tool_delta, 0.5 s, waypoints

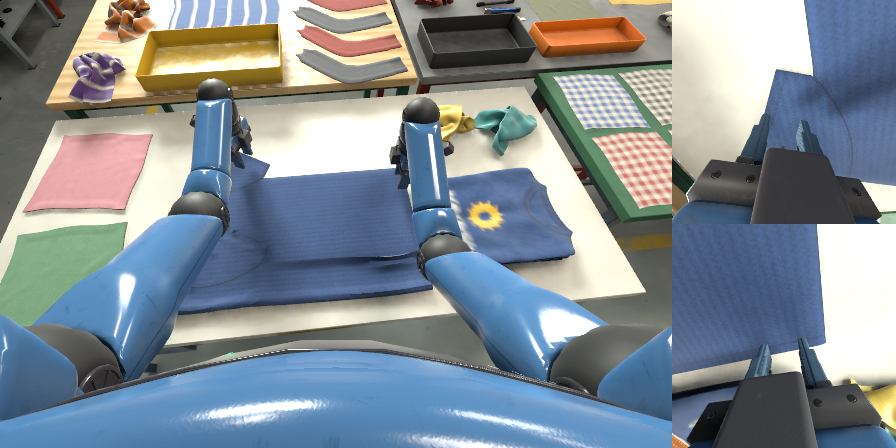R 185 697 521, 0 100 0, -5 0 100, 40. L -272 698 595, 1 100 5, -33 5 -94, 40. Base. Head 0 62. Camera 1536, 0 88 47, 100 0 0

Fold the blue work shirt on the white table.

R513541504500500494501 L489490505494501512501 B500500500
